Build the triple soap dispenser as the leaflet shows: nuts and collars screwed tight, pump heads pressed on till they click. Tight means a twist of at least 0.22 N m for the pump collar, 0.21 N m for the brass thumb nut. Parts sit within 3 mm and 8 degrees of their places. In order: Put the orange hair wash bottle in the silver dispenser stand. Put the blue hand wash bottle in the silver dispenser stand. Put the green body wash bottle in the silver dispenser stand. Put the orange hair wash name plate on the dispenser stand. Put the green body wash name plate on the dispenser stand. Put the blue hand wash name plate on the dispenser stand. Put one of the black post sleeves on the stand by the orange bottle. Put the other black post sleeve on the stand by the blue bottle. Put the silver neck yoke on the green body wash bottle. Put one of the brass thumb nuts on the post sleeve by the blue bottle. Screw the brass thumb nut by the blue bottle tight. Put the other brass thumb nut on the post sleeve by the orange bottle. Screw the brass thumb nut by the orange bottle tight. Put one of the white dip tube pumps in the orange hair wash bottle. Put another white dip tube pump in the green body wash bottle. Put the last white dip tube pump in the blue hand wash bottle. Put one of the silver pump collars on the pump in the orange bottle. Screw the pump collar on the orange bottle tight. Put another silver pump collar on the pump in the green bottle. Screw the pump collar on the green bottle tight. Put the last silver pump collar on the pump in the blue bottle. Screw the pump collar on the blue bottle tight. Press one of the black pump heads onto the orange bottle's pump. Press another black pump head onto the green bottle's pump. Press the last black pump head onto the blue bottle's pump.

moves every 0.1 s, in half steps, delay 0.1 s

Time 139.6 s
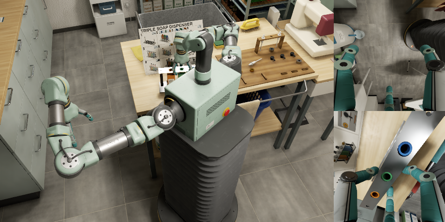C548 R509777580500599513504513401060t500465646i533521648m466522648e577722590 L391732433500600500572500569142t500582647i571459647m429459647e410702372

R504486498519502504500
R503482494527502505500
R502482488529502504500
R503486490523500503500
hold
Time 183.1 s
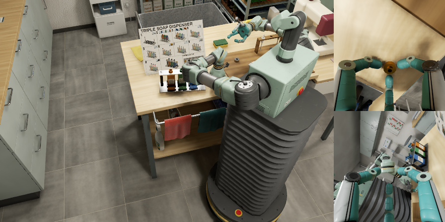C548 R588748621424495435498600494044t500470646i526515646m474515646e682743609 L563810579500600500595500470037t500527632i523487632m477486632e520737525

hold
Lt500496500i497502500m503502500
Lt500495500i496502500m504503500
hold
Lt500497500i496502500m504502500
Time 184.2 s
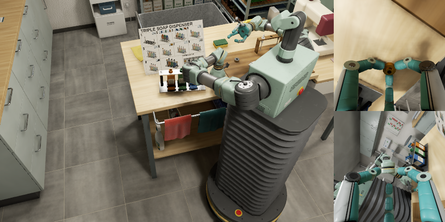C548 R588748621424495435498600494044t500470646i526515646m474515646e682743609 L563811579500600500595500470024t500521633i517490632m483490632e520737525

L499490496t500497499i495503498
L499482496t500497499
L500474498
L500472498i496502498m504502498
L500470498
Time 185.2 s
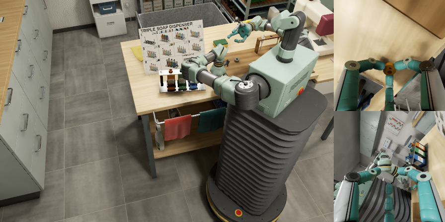C548 R588748621424495435498600494044t500470646i526515646m474515646e682743609 L563805579500600500595500470023t500521632i517491632m483491632e519733525

hold
R493496491 L499472496
R484496486 L499444496e495470505
R477494481 L499418496e491454505
R475494477 L501406496502500500500e491450505
R477494475 L500400500505500495500
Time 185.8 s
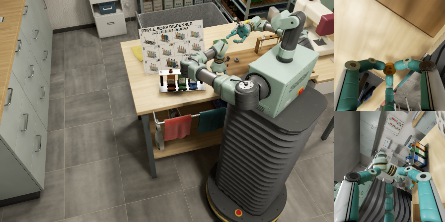C548 R586748619424495435498600494044t500470646i526515646m474515646e682743609 L563797579500600500595500470023t500521632i517491632m483491632e518729526

R476494473 L501400504511500489500
R476494473 L495398509519500477500
R476494471 L491400509528500468500
R474494473 L488404514539500455500
R474494473 L484410518545500446500
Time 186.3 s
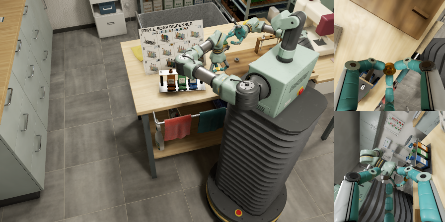C548 R581747615425495435498600494044t500470646i526515646m474515646e681745608 L563778581512599511595492469023t500520632i517491632m483491632e511721522

R475494475 L483420522553500439500
R475496475 L485428524556500436500e456606407
R477496475 L485434524558500434500e474622411
R477496475 L487438524558500434500e493628416
R477496477 L485440524558498434500e511628426
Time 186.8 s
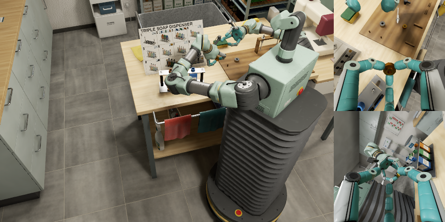C548 R576747610424495435498600494044t500470646i526515646m474515646e679746608 L562763587550576542585466461023t500520632i516491632m483491632e500736505

R477496477 L485442526558498434500e530626438
R477496477 L485444526558498434500e548624451
R477496477 L485446526556498436500e562618468
R477496477 L489454522549498443500
R479494476 L490462519540498452500
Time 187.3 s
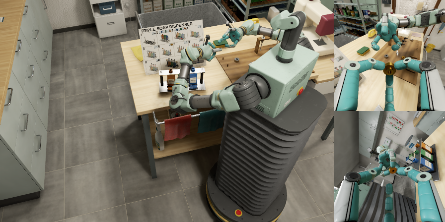C548 R572747607424495435498600494044t500470646i526515646m474515646e677747608 L560750593573528563567450445023t500520632i516490632m483491632e505760493

R486494482502500502500 L493474511526498468500
hold
L500492500507500493500
R499496496500500500500 L500496498
hold
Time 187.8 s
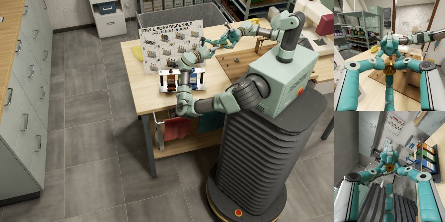C548 R569746604425495435498600495044t500470646i526515646m474515646e676748608 L559746596575506565558448438023t500520632i516490632m483491632e513770492

hold
Lt500497498i496503497m504501499
R497498494
R488498485
R479498476
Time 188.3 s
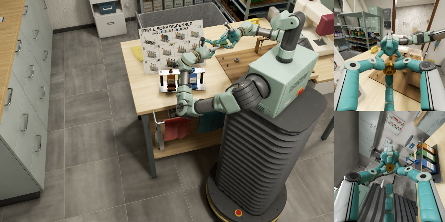C548 R569746604424495435498600495044t500470646i526515646m474515646e676748608 L559746596575505565558448437023t500520632i516491632m483490632e513770492

R468498468
R463498466 Lt500498499i497503498m503502498
R466498468 Li498502499m502502499
R472498471
R477498477
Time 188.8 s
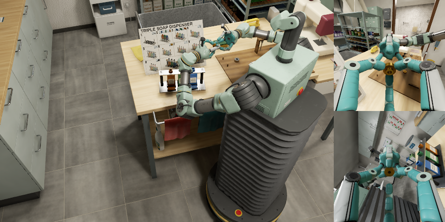C548 R563746599425495435498600495044t500470646i526515646m474515646e672751608 L559746596575505565558448437023t500520632i517491632m483490632e513770492

R481496480 Lt500498499
R484496482
R484496482
hold
hold
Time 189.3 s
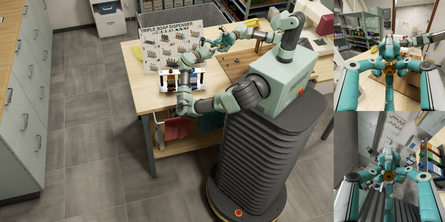C548 R559746596425495435498600495044t500470646i526515646m474515646e670752608 L559746596575505565558448437023t500520632i517491632m483490633e513770492

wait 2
Rt500503500i497498500m503498500
Rt500511500i490494500m510494500
Rt500511500
Rt500511500i490494500m510494500
Rt500504499i495497498m506497498
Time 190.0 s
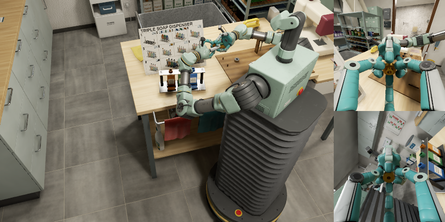C548 R559746596425495435498600495028t500478646i519511647m481511647e669752608 L559746596575505565558448437023t500520632i517491632m483490633e513770492

Rt500513493i483490490m517491490 Li497502498m503502498
Rt500524485i470483477m530483477
Rt500530480i464480469m535480469
Rt500527482i468481473m532481473 L499496496m504502498
Rt500521488i475483482m525484482
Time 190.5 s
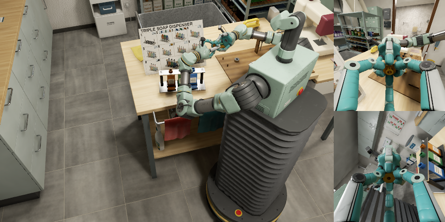C548 R559746596425495435498600494020t500482645i514510645m486509645e669752608 L559746596575505565558448437023t500520632i517491632m483490633e513770492

Rt500522487i479480483 Li496502498
Rt500521489i481481485m522485484 Lm504503497
hold
Ri481481485m522485484
hold
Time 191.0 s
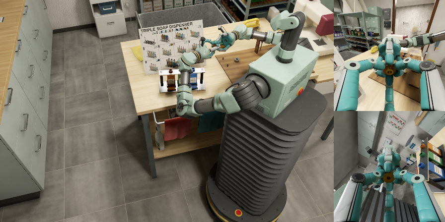C548 R559746596425495435498600494019t500480646i513510644m486509645e669752608 L559746596575505565558448437023t500520632i517491632m483490632e513770492

Rt500525485i478479481m526483480 Li497502498m503502498
Rt500528483i475477478m529481477 Lt500499500i499501500m501501500
Rt500531480i472476473m531480472 Lt500501500i501500500m499500500
Rm531480473 Lt500502500i502499500m498499500
Rt500526484i477478480m525482480 Lt500504500i503498500m497498500
Rt500522488i482480485m520485486 Lt500505500i503497500m496498500
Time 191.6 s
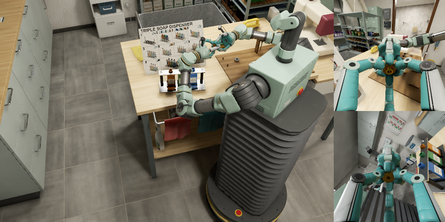C548 R559746596425495435498600495019t500480646i513510644m487509644e669752608 L559746596575505565558448437026t500521632i518491633m482490633e513770492

Rt500523487 Lt500507500i507495500m492496500
Rm519485486
hold
hold
Lt500501500
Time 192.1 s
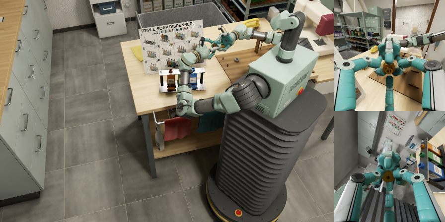C548 R559746596424495435498600495019t500479646i514508644m487508644e669752608 L559746596575505565558448437042t500529632i525486633m475486633e513770492

hold
Rt500525486i482481485m518484487
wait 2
R506498501 L483496480
R513498508502500500500 L467496464
R520498516510500497500 L447494446
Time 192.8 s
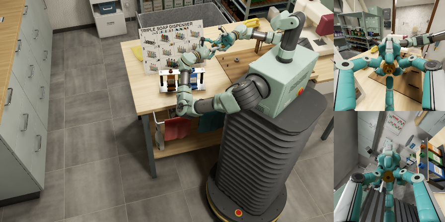C548 R559746596425495435498600495019t500479646i514508644m487508644e669752608 L559746595575505565558448437044t500530632i526485633m474485633e513770492

R522496515521500493500t500526485i482481486m517484487 L438492437498500500500
R518496512541498487500 L430488426490500501500
R513496504558496478500 L427484415480500505500
R508496499571492475500 L429480398469498508500
R506496497577490472500 L428478382459496511500
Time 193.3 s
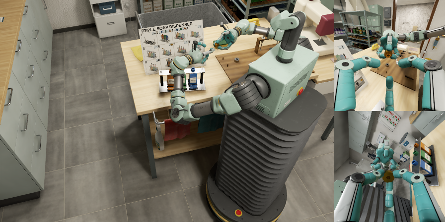C548 R562747599425511434504599512019t500480646i514509645m487508644e672745611 L547745584575509565559446440044t500530632i526485633m474485633e505768480

R504496498579486470500t500527484i483480486m516484488 L429478372453494512500
R504494499581482468500 L428476366449492515500
R502496500578478466500e447408529 L430478366447490515500
R502496500578474466500 L431478368445488515500e451406403
R500498500576470462500 L430480366445486515500
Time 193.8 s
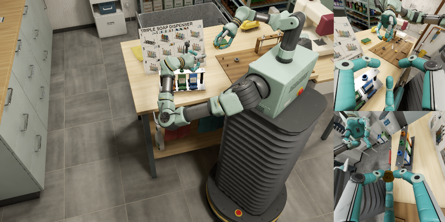C548 R564748599439557445518577561019t500480646i515508645m487508644e668728617 L532742560570534562566436461044t500530632i526485633m474485633e491752460

R500498500574468460500 L430482366448486517500
R500500500569464459500i483480486m515484489 L433484367448484517500
R500500498567462457500 L437486371448482519500
R497502494563460454500t500528483 L440484375450480519500
R491504489559456454500t500529481i482479484m517482487 L440482377450478520500
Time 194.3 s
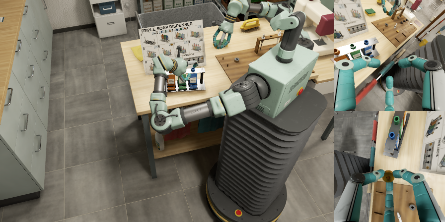C548 R564750600468590471514535593019t500480646i515508645m486508644e652710620 L518740534559562552576435492044t500530632i526485633m474485633e485734440

R473508479551452459500m516482487 L442478376452476520500
R454514468540450467500t500531480i478478481m520480484 L442474376452474522500
R438520458525450479500t500530482 L440474375455472524500
R431524450515454488500t500529482 L438474375455472524500
R429526449505456495500t500528483i479477481 L437476373457470526500
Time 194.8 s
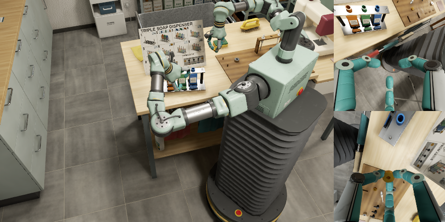C548 R559753596498600497488502599019t500480645i515508645m486508644e628696616 L505737509541584536582449524044t500530632i526485633m474485633e486718425

R429528449502458498500 L437476373457470528500
R433536452500462500500t500527484i482479484m516481487 L435478373459470529500
R438544458500466502500t500525486i484480487m513483490 L434480377461470529500
R454554468500474502500t500526485 L436484379463468529500
R469562478t500528483m513483489 L443486382467470528500
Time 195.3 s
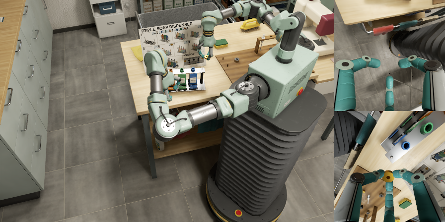C548 R544760587501600500461500592019t500479645i515508645m486508645e611697610 L491734484519597517582475552044t500530632i526485633m474485633e491709412

R484562488500492500500 L453488399473474526500
R495558493 L464492420479480523500
R500540498 L478494450
R502524500 L491496475491494509500
R502508500500500502500 L497498490
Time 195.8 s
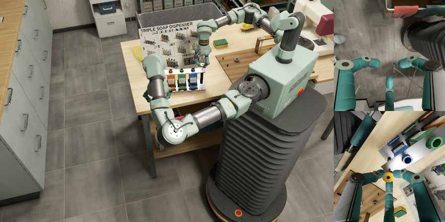C548 R540771584501600500454500589020t500480645i515508645m486508645e606704608 L481732465502600502574497568044t500530632i526485633m474485633e496706403

hold
hold
Ri485480486m512482489 L504498499500500500500
hold
hold
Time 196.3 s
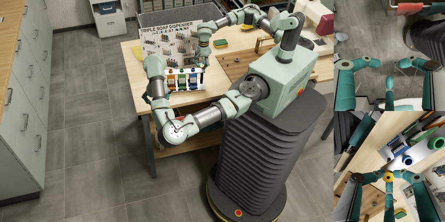C548 R540773584500600500454500589020t500480645i515508645m486508645e606705608 L480732463500600500573500568044t500530632i526485633m474485633e496705403

L504496499
hold
R504498501
R506498503
R507498505
R506498503
hold
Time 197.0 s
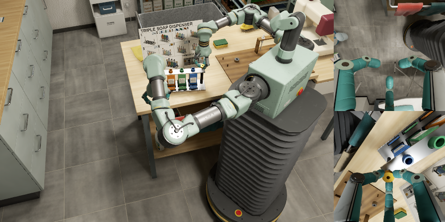C548 R540773584500600500454500589020t500480645i515508645m486508645e606705608 L480732463500600500573500568044t500530632i526485633m474485633e496705403

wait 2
R502504500
R502512500i486480487m511482489
R502516500
R502516500
R502510500
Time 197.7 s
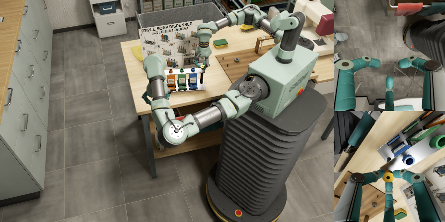C548 R540775584500600500454500589020t500480645i515508645m485507645e606707609 L480732463500600500573500568044t500530632i526485633m474485633e496705403

hold
hold
hold
R504500499
R504502499500506500500
R504502499500528500500
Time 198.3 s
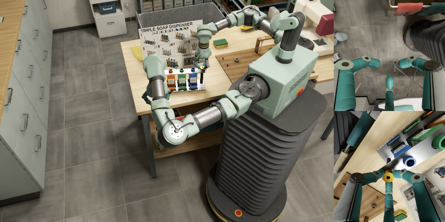C548 R540776584500600500454500589020t500480645i515508645m485507645e606708608 L480732463500600500573500568044t500530632i526485633m474485633e496705403

R504500499500556500500
R504500499500590500500e498528498
R504500498500616500500
R506500499500632500500
R506500499500640500500t500530481i482479484m516480486
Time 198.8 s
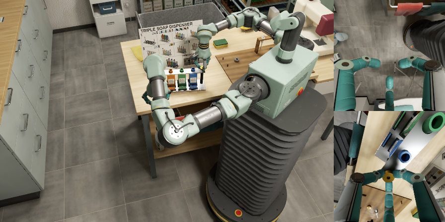C548 R540777584500600500493500600020t500480645i515508645m485507645e606711609 L480732463500600500573500568044t500530632i526485633m474485633e496706403

R506500497500642500500t500533478i478477481m520478483
R504500498500644500500t500534477i475476477m523477479e498540496
R504498498500644500500t500532478
R504498498500644500500
R503498496500644500500
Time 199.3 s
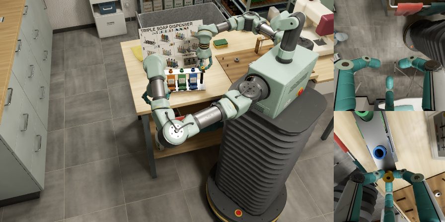C548 R541777584500600499577500564019t500480645i514508644m485507645e607717609 L480732463500600500573500568044t500530632i526485633m474485633e496706403

R501498496502644500500
R501498496502644500500e491540489
R499498496500644500500
R499500496500644500500e495534491
R499500496500644500500t500532479i476475478m522477480e493518493
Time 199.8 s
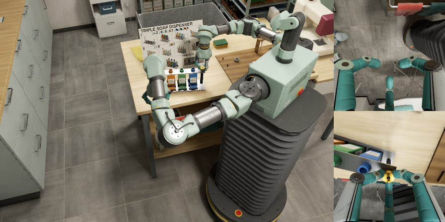C548 R541777583500600500596500472019t500480645i514508644m485507645e607725608 L480732463500600500573500568044t500530632i526485633m474485633e496706403

R500500498500644500500
R500500498500642500500e493508495
R500500498500642500500e493504495
R498500498500644500500e496500497
R498498500500644500500e494496497
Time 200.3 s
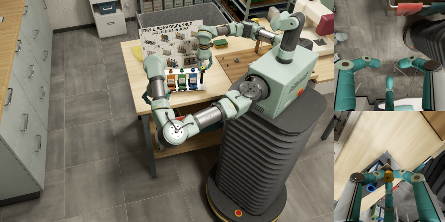C548 R541777583500600500532500405019t500480645i514508644m485507645e606728607 L480732463500600500573500568044t500530632i526485633m474485633e496706403

R498498502500644500500e494498497
R498498502500644500500e494498497
R498498502500644500500e496502497
R498498502500644500500i477474478e496502497
R500498502500644502500
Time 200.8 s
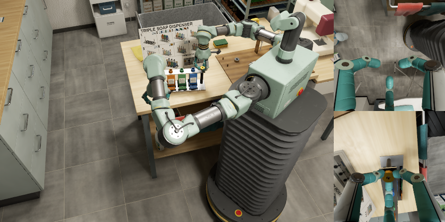C548 R540777583500600500440500420019t500480645i515508645m486507645e606727607 L480732463500600500573500568044t500530632i526485633m474485633e496706403

R502496502500644502500
R502496502500640500500
R502498502500628500500m521477481
R502498502500610500500t500531480i479476481m518478484e494540485
R504498499500574500500t500532480i479476480m519478483
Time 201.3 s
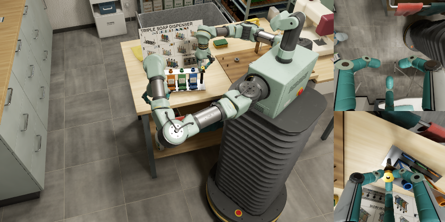C548 R539777584501600500400501503019t500479645i515507644m486507645e605731605 L480732464500600500573500568044t500530632i526485633m474485633e496706403

R504498499500542500500t500533478i477475478m521477481
hold
Rm521477481
hold
Rt500531480i480476481m518478484
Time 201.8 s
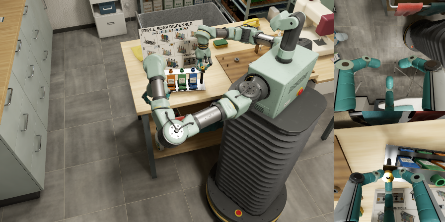C548 R540777584501600500406501535019t500479645i515507644m485507645e605735604 L480732463500600500573500568044t500530632i526485633m474485633e496706403

Rt500522488i484487489m514487490
R504498498500498502500t500508497i495494497m504494497
R504498498500494502500t500499500i501500500m499500500
R504498498500470502500t500498500i502500500m499500500
R506498497500442500500t500498500i503500500m498501500
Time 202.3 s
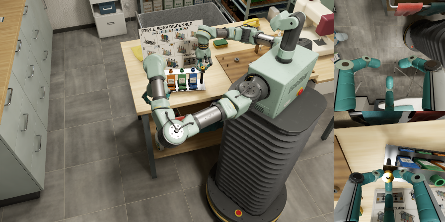C548 R539777584500600500406500533023t500478645i515508645m484508645e605735604 L480732463500600500573500568044t500530632i526485633m474485633e496706403

R506496497500406500500
R504496498500380500500
R504498499500364500500t500501500e500452512
R504498499500358500500m501500499
R504498499500356500500
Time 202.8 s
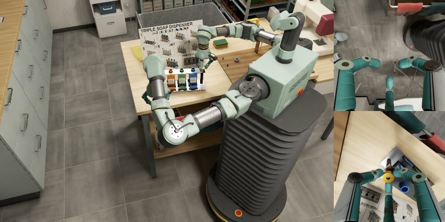C548 R540777583500600500406500466026t500477645i518508645m481509645e606730606 L480732463500600500573500568044t500530632i526485633m474485633e496706403

R504498499500356500500t500501500
R504498501498354500500
R504498501498354500500t500502499
R504498501498354500500
R504496499500354500500
